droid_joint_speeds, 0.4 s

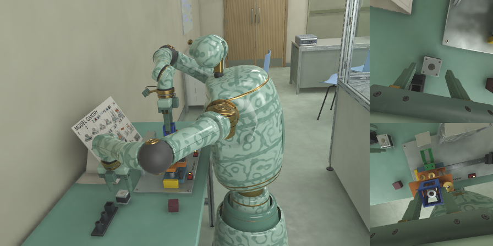R joints 136 -9 -88 97 -89 100 73, 316 121 246, 0 0 -100, 1 -100 0, 41. L joints 111 64 -106 109 -105 85 -76, 487 288 62, -1 -21 -98, -100 6 0, 64. Torso joints 215. Base. Camera 51 1217 704, 17 -91 -37, -99 -15 -8

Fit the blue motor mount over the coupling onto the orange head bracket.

[-0.03, -0.01, -0.02, 0.03, -0.02, -0.04, 0.04, 0.70, 0.00, 0.00, 0.00, 0.00, 0.00, 0.00, 0.00, 0.42, 0.000, 0.000, 0.000, 0.000]
